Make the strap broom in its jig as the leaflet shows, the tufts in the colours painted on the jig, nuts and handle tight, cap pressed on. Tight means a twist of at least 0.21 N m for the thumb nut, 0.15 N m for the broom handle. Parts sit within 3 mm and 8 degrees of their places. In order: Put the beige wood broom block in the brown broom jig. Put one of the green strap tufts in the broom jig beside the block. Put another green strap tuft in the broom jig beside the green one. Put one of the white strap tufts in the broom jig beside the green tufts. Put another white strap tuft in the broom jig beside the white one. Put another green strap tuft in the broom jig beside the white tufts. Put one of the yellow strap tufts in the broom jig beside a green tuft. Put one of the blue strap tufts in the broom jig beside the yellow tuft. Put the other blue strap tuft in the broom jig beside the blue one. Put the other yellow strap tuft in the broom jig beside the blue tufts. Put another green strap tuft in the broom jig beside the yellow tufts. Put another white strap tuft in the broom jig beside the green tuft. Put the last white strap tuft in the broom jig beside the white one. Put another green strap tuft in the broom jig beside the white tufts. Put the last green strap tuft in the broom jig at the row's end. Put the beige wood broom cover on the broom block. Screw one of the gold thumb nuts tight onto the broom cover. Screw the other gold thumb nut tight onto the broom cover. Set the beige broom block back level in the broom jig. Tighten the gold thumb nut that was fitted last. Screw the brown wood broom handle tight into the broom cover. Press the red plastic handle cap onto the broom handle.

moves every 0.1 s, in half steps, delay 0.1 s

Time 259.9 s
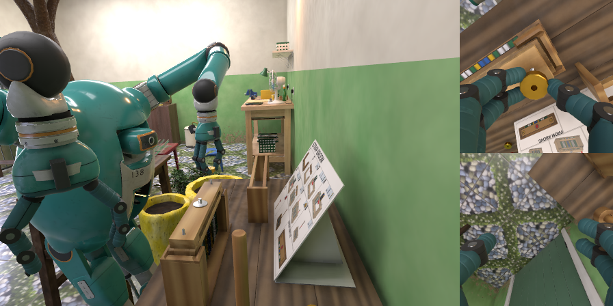C516 R444553330499600500581500558083t500449645i512550647m488550647e370488327 L481570450500600500569500572020t500518645i512481646m488482646e489482518

L499514502
hold
L500502500
hold
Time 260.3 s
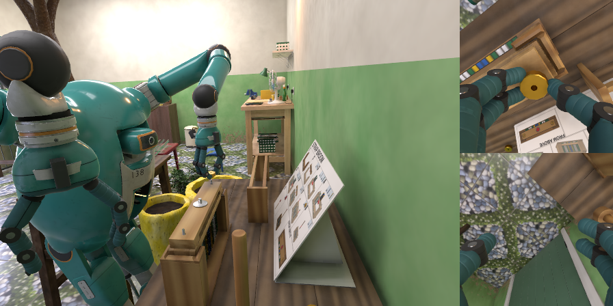C516 R444553330500600500581500558083t500449645i512550647m488550647e370488327 L480572450500600500570500572020t500518645i512481646m488482646e490483517

hold
L500500497
L498502496
L499502494
L499504494
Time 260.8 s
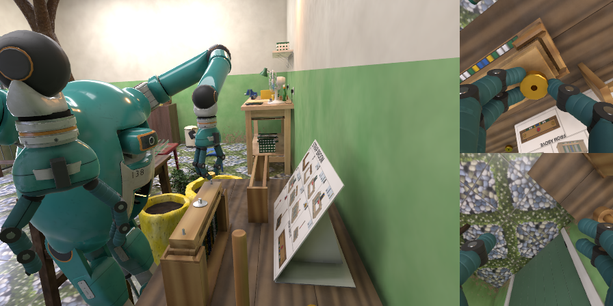C516 R444553330500600500581500558083t500449645i512550647m488550647e370488327 L480573449500600500570500572020t500518645i512481646m488482646e490483517

L500504497
L500504500
hold
hold
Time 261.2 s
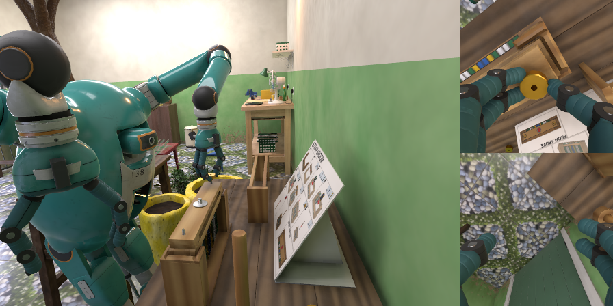C516 R444553330500600500581500558083t500449645i512550647m488550647e370488327 L480574449500600500570500572020t500518645i512481646m488482646e490484516

L500500500
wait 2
L500502500
L499502502
L499504502
L500506500
L500506500
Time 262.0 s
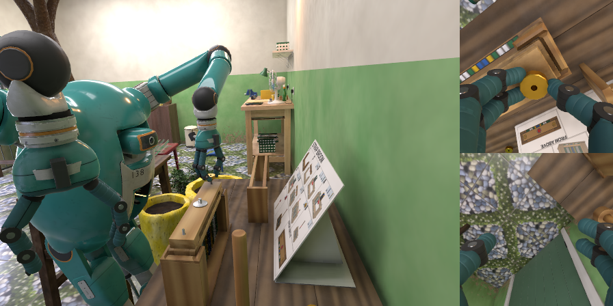C516 R444553330500600500581500558083t500449645i512550647m488550647e370488327 L480574449500600500570500571020t500518645i512481646m488482646e490485516

L500504500
hold
hold
L500500500
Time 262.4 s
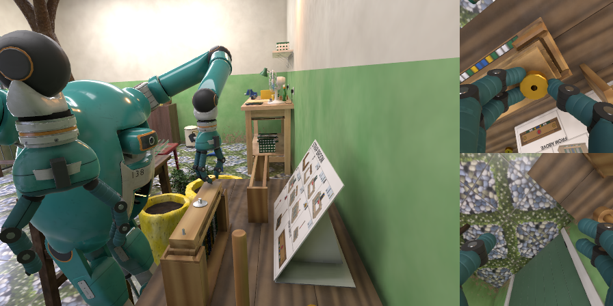C516 R444553330500600500581500558083t500449645i512550647m488550647e370488327 L480575449500600500570500572020t500518645i512481646m488482646e490485516

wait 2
L500502500
hold
L500504500
L500504500
hold
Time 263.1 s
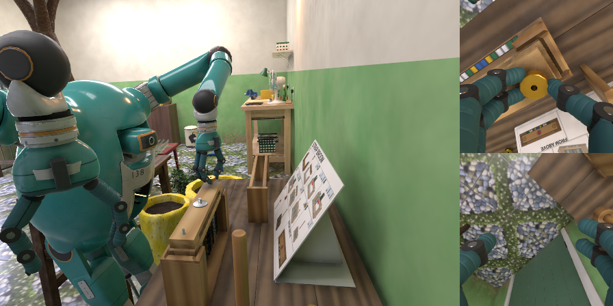C516 R444553330500600500581500558083t500449645i512550647m488550647e370488327 L480576449500600500570500572020t500518645i512481646m488482646e491485516

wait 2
L500500500
L500502500
L500504500
L500504500
L499504502
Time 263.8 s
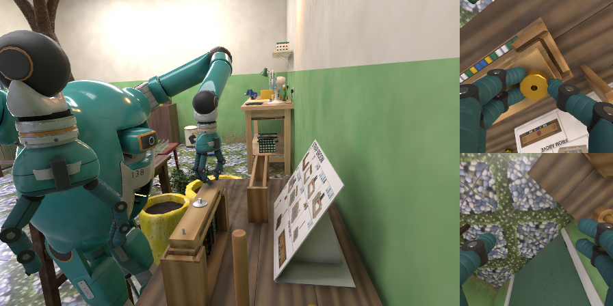C516 R444553330500600500581500558083t500449645i512550647m488550647e370488327 L480577449500600500570500572019t500518645i512482646m488482646e491486515

hold
hold
L499504502500512500500
L500504500500528500500
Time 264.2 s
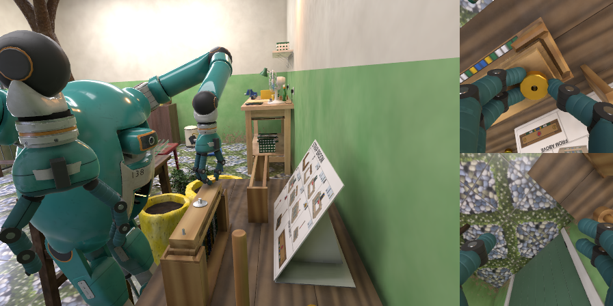C516 R444553330500600500581500558083t500449645i512550647m488550647e370488327 L480577449500600499572500569019t500518645i512482646m488482646e491486516

L500504500502548501500
L500504500503560500500
L500504500501566498500e504506498
L500504500500568500500
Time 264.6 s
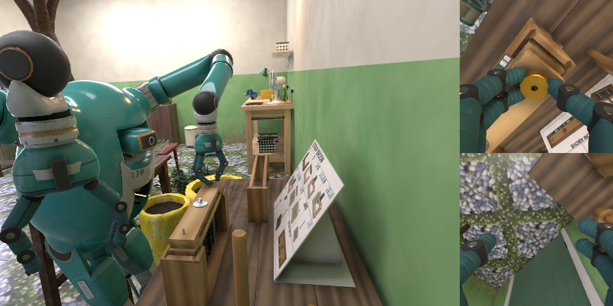C516 R444553330500600500581500558083t500449645i512550647m488550647e370488327 L480577449500600500593500536019t500518645i512482646m488482646e492488516

L500504500500568500500
L500502500500568500500
L500504500500568500500
L500504500500568500500
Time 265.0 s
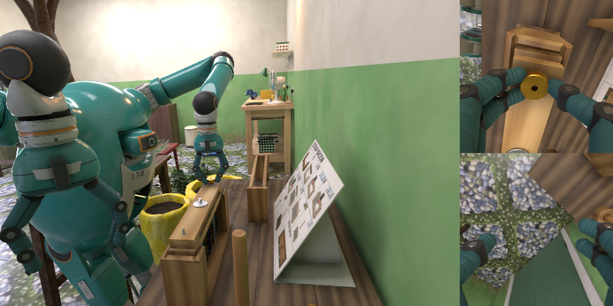C516 R444553330500600500581500558083t500449645i512550647m488550647e369489327 L480577448500600499599500487019t500519645i512482646m488482646e493490517

L500504500501568498500e501506498
L499504502501568498500
L499504502500568500500
L499504502502568501500
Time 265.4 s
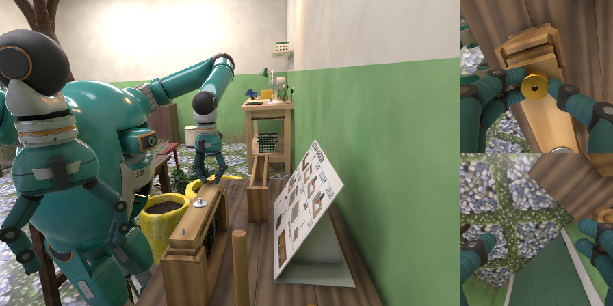C516 R444553330500600500581500558083t500449645i512550647m488550647e370488327 L480577448500600500581500441019t500519645i512482646m488482646e493492517

L499502502500568500500
L499502502500566500500
L499504502500566500500e503504500
L499504502500568500500
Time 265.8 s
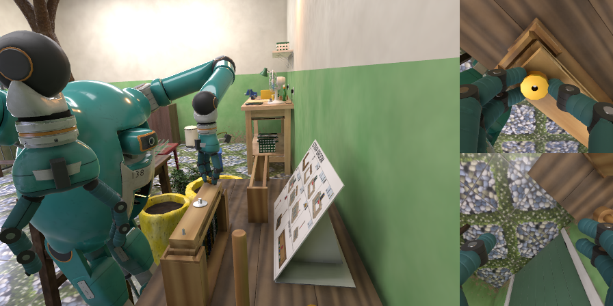C516 R444553330500600500581500558083t500449645i512550647m488550647e370488327 L480577448500600500544500410019t500519645i512482646m488482646e494494518

L499502502500568500500
L499502502501568498500
L499504502501568498500
L499504502500566500500
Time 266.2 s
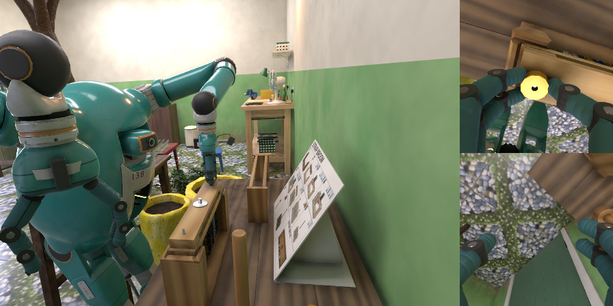C516 R444553330500600500581500558083t500449645i512550647m488550647e369489327 L480577448501600500495500400019t500519645i512482646m488482646e494495518

L499502502500566500500e500506503
L499502502500566500500
L499502502500554500500
L499504502500538500500
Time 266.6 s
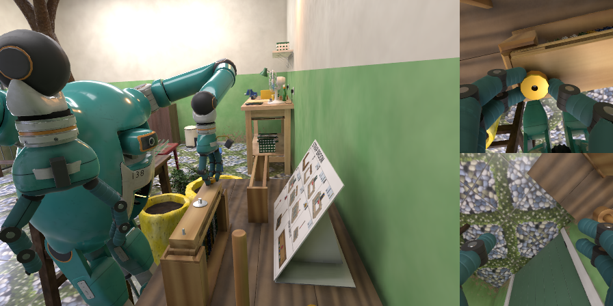C516 R444553330500600500581500558083t500449645i512550647m488550647e370488327 L479577448500600500452500412019t500519645i512482646m488482646e495497518

L499502502500520500500
hold
hold
L499502502502512501500
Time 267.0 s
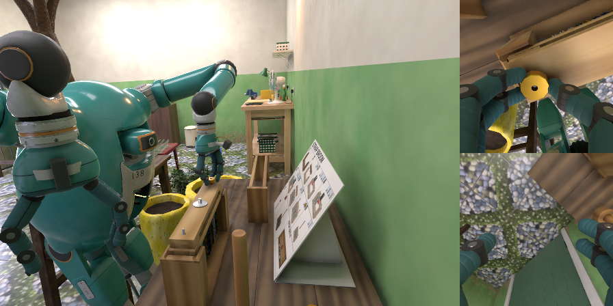C516 R444553330500600500581500558083t500449645i512550647m488550647e370488327 L479577448501600500444500417019t500519645i512482646m488482646e495497518

L499502502502528501500
L499502502500544500500e502500501
L499502502500556500500
L499502502500562500500
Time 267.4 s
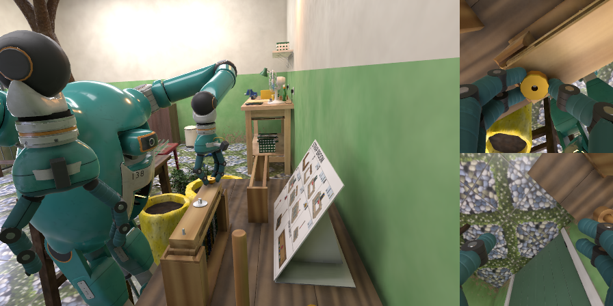C516 R444553330499600500581500558083t500449645i512550647m488550647e370489327 L479577448500600500422500438019t500519645i512482646m488482646e495498518

L499502502500564500500
L499502502500564500500
L500504503500562500500e500504503
L500504503500562500500
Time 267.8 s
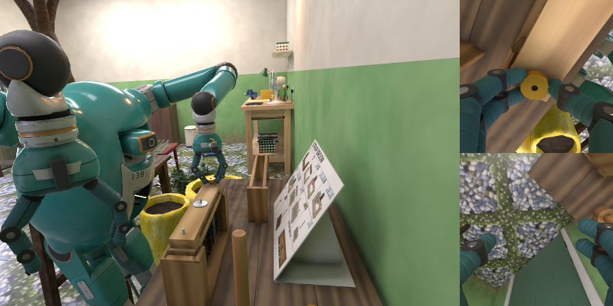C516 R444553330500600500581500558083t500449645i512550647m488550647e369489327 L479577449501600500402501480019t500519645i512482646m488482646e495499519

L499502502500562500500
L500504503502564501500
L500504503502564501500
L499502502500564500500
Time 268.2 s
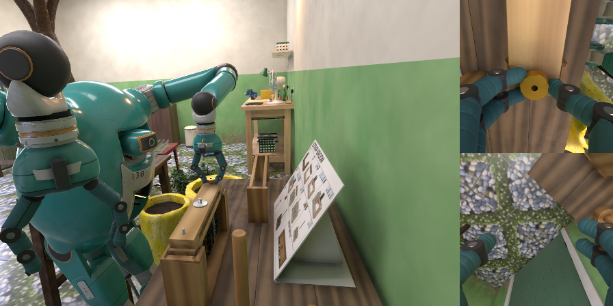C516 R444553330500600500581500558083t500449645i512550647m488550647e370489327 L479577449500600500404500527019t500519645i512482646m488482646e496501519

L499502502500562500500e499502502
L499502502500562500500
L499504502502564501500
L500504503502564501500
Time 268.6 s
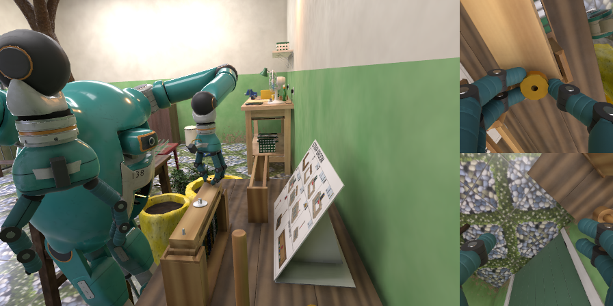C516 R444553330500600500581500558083t500449645i512550647m488550647e370488327 L479577449500600500426500567019t500519645i512482646m488482646e496502520

L500504503500562500500
L499504502500564500500e500502503
L499504502500564500500
L499504502502562501500
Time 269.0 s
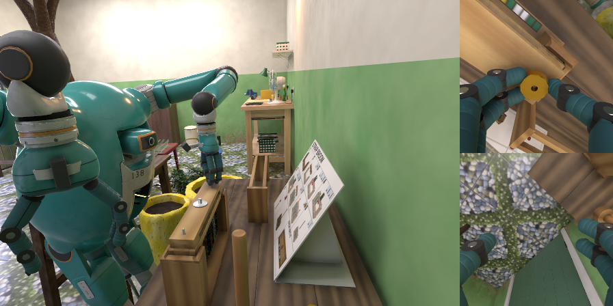C516 R444553330500600500581500558083t500449645i512550647m488550647e370488327 L480577449501600500459501591019t500519645i512482646m488482646e496502520

L500504503502560501500
L499504502500550500500
L499504502500536500500
L499504502502520501500
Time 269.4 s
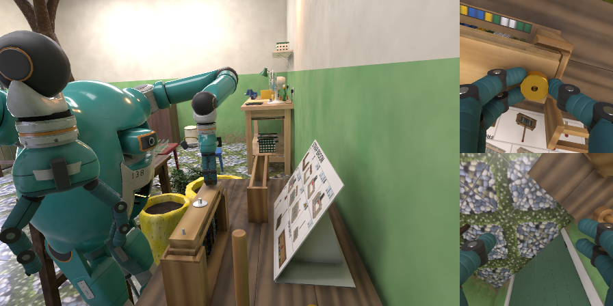C516 R444553330500600500581500558083t500449645i512550647m488550647e370488327 L480577449501600499501501600019t500519645i512482646m488482646e496504521

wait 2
Lt500486495i500511496m500512496
Lt500495499i500504499m500504499
Lt500501500i500499500m500499500
Lt500502500i500498500m500498500
Lt500503500i500497500m500497500
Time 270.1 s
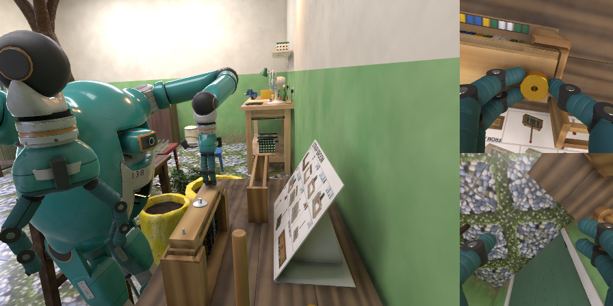C516 R444553330500600500581500558083t500449645i512550647m488550647e370488327 L480577449500600500504500600023t500520646i512480646m488480646e496504521

Lt500504500i500496500m500496500
Lt500508500i500492500m500492500
Li500494500m500491500
Lm500492500
